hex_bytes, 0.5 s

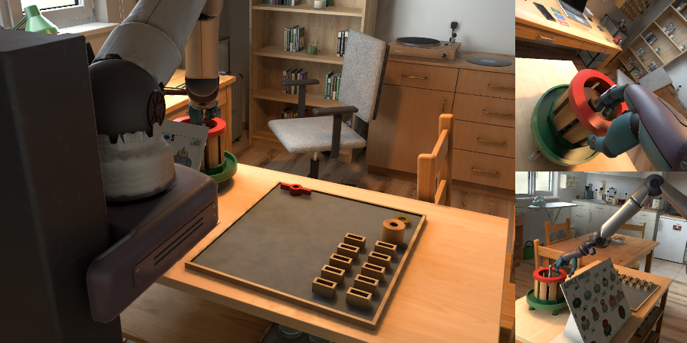R -152 477 1298, 1 98 20, -15 -19 97, 40, tips 15 19 124, 23 74 125, 6 74 125, -10 41 60, -22 40 54. Base. Camera 651, 0 41 91, 100 -1 0

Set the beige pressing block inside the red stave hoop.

7B980A6E98047FD80E8F98007BC7FD7FA84180680084E80080180783F8097F583B800800800
